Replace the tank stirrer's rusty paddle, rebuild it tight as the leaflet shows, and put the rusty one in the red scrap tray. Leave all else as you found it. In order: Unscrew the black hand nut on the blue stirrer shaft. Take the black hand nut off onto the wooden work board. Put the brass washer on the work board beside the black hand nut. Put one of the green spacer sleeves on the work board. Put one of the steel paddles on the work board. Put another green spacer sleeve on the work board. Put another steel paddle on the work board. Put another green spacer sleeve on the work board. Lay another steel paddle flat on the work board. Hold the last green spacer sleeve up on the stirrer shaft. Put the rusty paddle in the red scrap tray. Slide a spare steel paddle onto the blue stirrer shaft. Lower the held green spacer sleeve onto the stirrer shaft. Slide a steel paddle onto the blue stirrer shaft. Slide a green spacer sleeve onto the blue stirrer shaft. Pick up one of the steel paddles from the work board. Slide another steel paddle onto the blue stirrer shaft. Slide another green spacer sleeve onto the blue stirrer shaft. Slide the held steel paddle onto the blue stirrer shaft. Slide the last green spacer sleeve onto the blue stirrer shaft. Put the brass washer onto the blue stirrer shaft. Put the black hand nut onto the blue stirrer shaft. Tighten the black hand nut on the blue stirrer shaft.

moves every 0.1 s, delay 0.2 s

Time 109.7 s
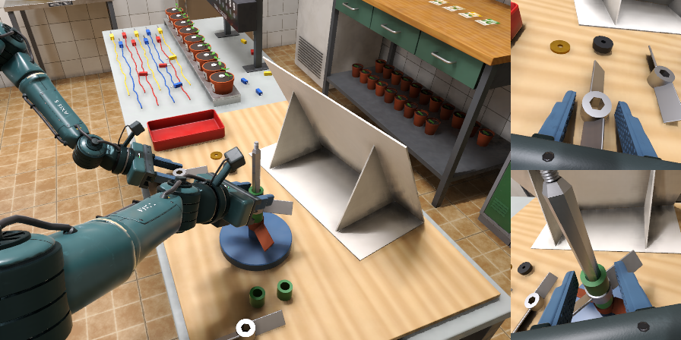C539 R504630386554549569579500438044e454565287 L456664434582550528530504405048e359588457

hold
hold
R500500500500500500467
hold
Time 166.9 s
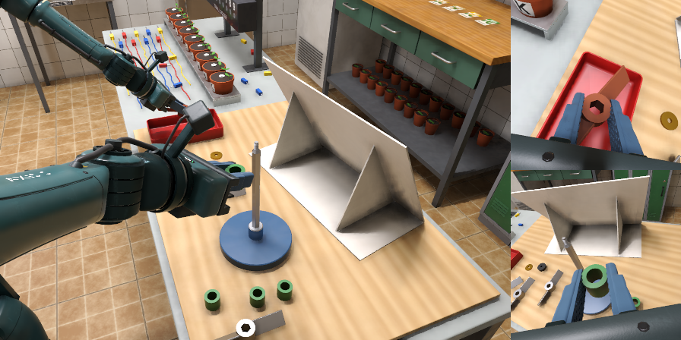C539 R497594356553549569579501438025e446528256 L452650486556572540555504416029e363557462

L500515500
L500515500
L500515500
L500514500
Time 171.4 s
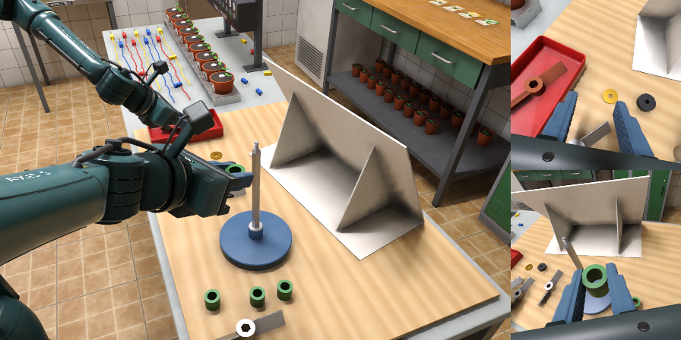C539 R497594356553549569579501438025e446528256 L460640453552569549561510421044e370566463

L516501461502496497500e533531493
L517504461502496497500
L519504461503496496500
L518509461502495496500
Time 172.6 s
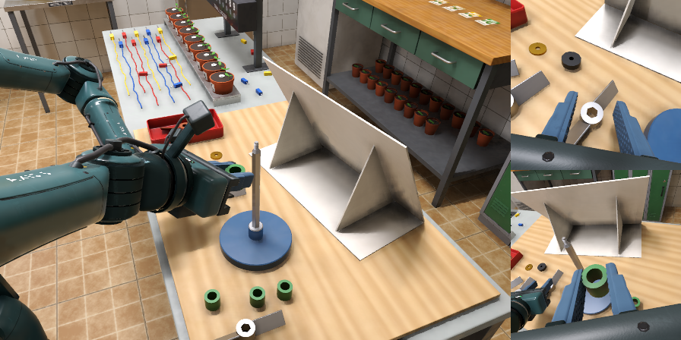C539 R497594356553549569579501438025e447528256 L478654417551558564577504436044e403602443

L502516503
L502517502
L503516502
L502511502
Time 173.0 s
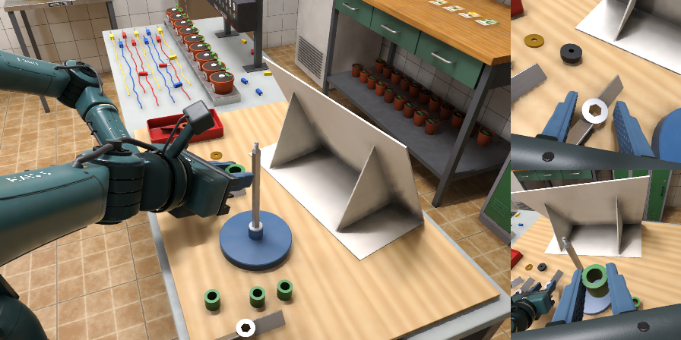C539 R497594356553549569579501438025e447528256 L479660419551558564577504436044e402604442

L501506502
L500503501
hold
hold
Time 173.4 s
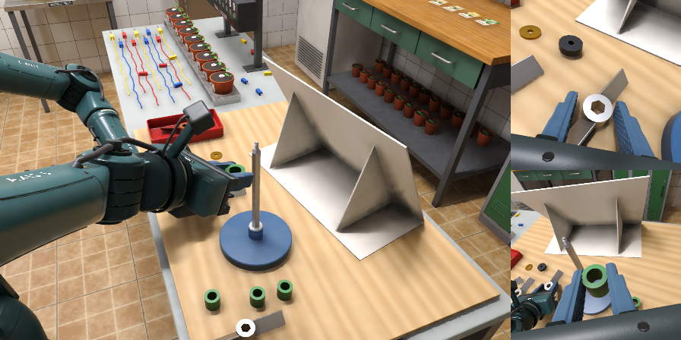C539 R497594356553549569579501438025e447528256 L479664419551558564577504436044e402605441

hold
L501500499500500500494
L502500499500500500490
hold
hold
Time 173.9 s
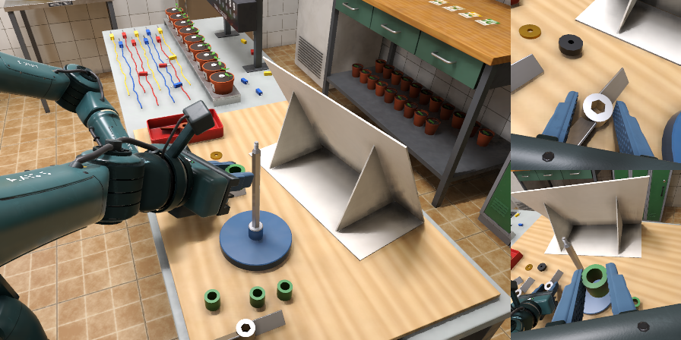C539 R497594356553549569579501438025e447528256 L479664419551558564577504436034e402605441

L500500499500500500466
hold
hold
hold
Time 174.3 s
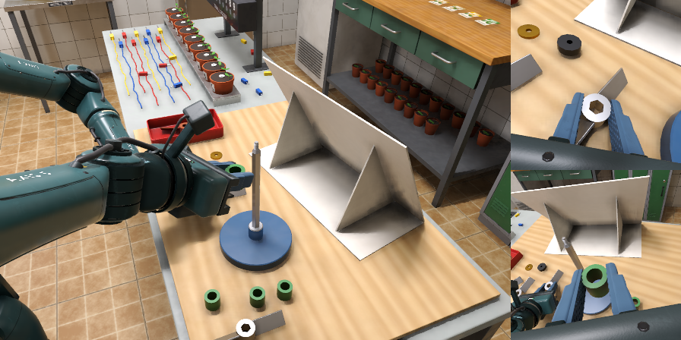C539 R497594356553549569579501438025e447528256 L480664419551558564577504436029e403605441

L500500500
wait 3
L500493500
L500485500
L500475500500503499500
L499470500501506499500
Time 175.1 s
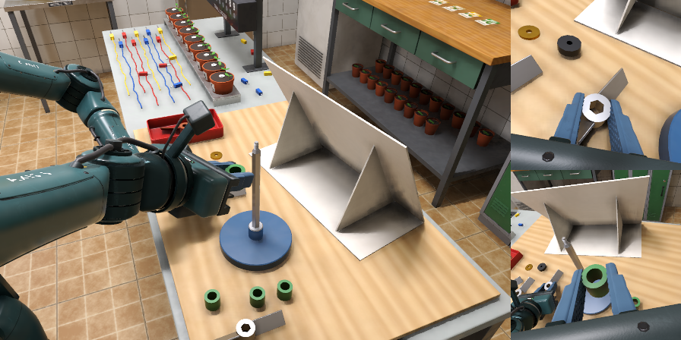C539 R497594356553549569579501438025e447528256 L480661419551558564576504436029e403604441

L501474501501509499500
L503483501500512498500
L504489501500513498500
L503491500500514498500
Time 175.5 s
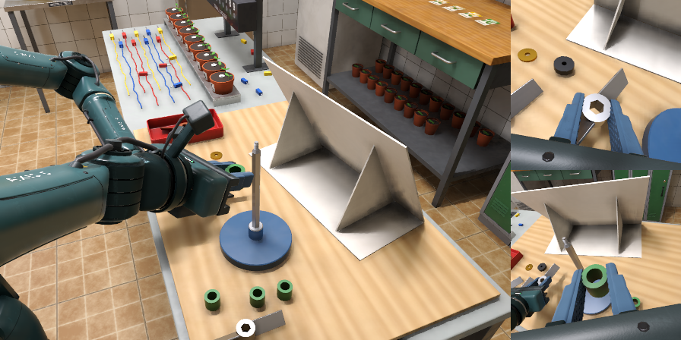C539 R497594356553549569579501438025e447528256 L480651419560557557568503426029e399598447

L502491499500514498500
L502491500500514498500
L502491500500513498500
L503491500500513498500
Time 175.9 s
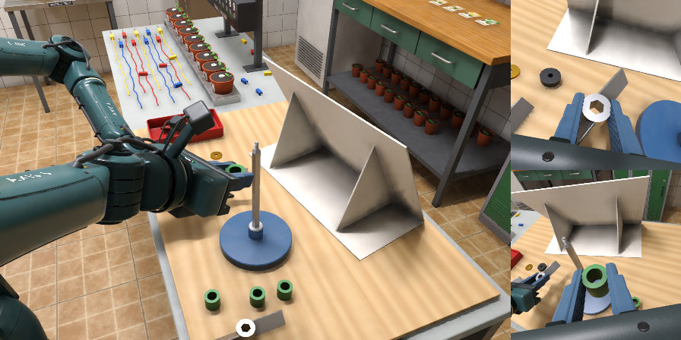C539 R497594356553549569579501438025e447528256 L481647418571555544552501414029e393592453

L503491499500514498500
L503490499500514498500
L502490499500513498500
L501491500500513498500
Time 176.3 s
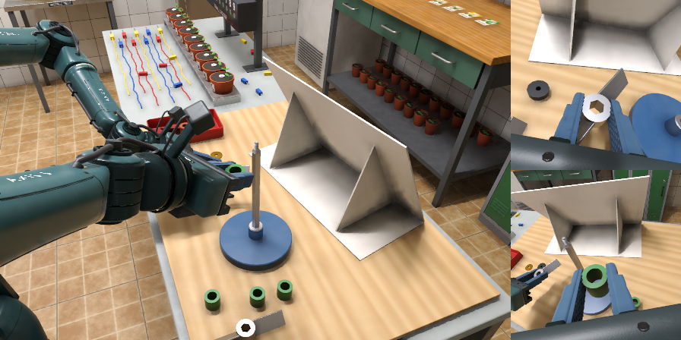C539 R497594356553549569579501438025e447528256 L482644417580553529534500406029e388585457

L501492500500514498500
L501492501500514498500
L501491501500513498500
L500490500500513498500
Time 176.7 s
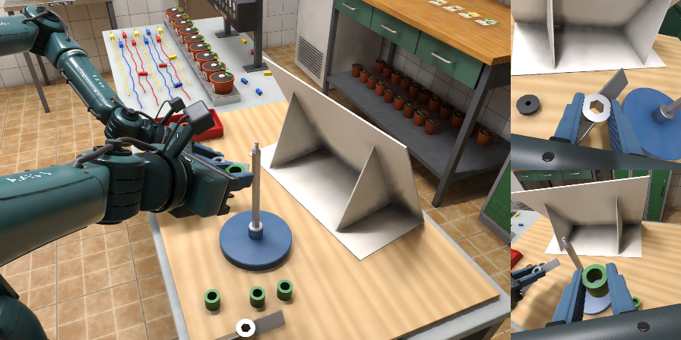C539 R497594356553549569579501438025e447528256 L483640417585551512514499401029e382579460

L500490498500513498500
L500491498500513498500
L500492499500514498500
L500492500501514498500
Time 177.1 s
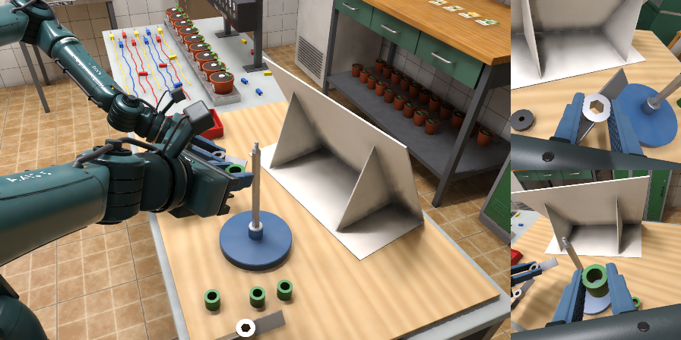C539 R497594356553549569579501438025e447528256 L482636416587548495495499400029e378574461

L499491500500513499500
L499490500500513498500
L500490499500513498500
L500491499500514498500
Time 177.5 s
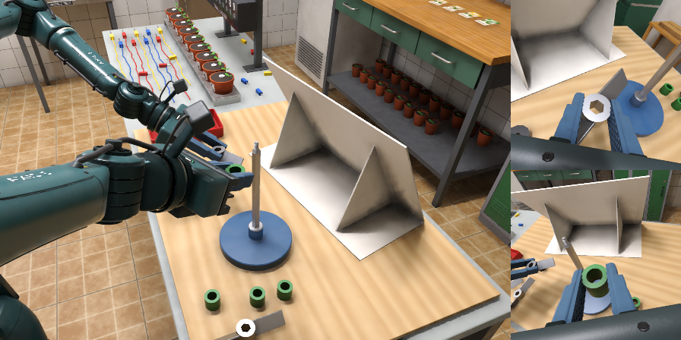C539 R497594356553549569579501438025e447528256 L482633416586546478476500403029e375570462

L501490499500514498500
L500492500500513498500
L500491500500513498500
L499491499500513498500
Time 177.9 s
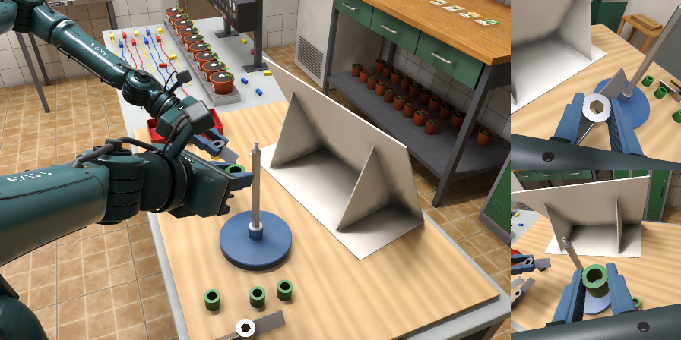C539 R497594356553549569579501438025e447528256 L482629416581544462457501410029e374569462

L499490499500513498500
L499491499500513498500
L501487496500513499500
L503481491501511500500
